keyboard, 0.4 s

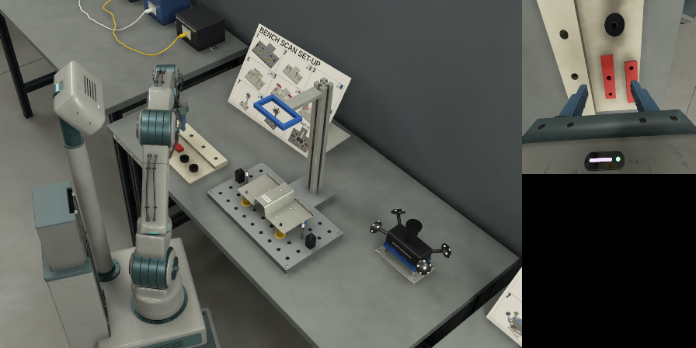R -269 1441 1643, 0 100 -1, -78 0 -63, 69. Base. Camera 1504, 1 70 71, 100 -2 0

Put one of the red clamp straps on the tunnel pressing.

> f3 x33
